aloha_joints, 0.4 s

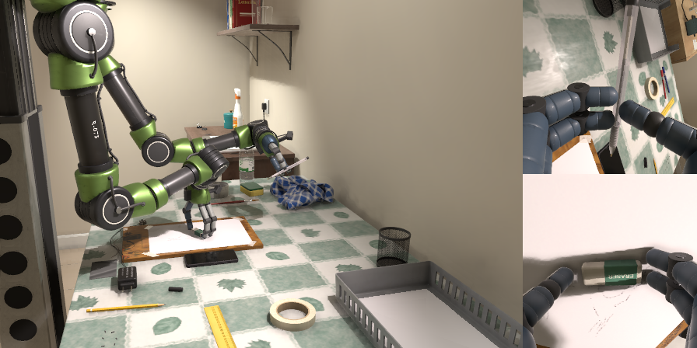R joints -35 -1 103 -140 97 -78, 352 56 29, -1 0 -100, 51 -86 0, 67, tips 0 -43 145, 12 41 146, -12 42 146. L joints 1 20 83 90 -94 77, 617 13 204, 24 -77 -59, -37 -64 67, 1, tips 0 16 129, 12 -2 130, -12 -2 130. Torso joints 597. Camera 201 -1233 552, 25 93 -26, 97 -26 0
[0.016, 0.353, 1.444, 1.563, -1.643, 1.336, 0.01, 0.000, 0.016, 0.129, 0.012, -0.002, 0.130, -0.012, -0.002, 0.130, -0.612, -0.013, 1.806, -2.440, 1.691, -1.362, 0.53, 0.000, -0.043, 0.145, 0.012, 0.041, 0.146, -0.012, 0.042, 0.146, 0.597]

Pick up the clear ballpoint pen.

[0.016, 0.354, 1.443, 1.563, -1.643, 1.336, 0.00, 0.000, 0.014, 0.127, 0.012, -0.001, 0.129, -0.012, -0.001, 0.129, -0.604, -0.012, 1.823, -2.434, 1.708, -1.357, 0.55, 0.000, -0.043, 0.145, 0.012, 0.045, 0.146, -0.012, 0.043, 0.146, 0.597]
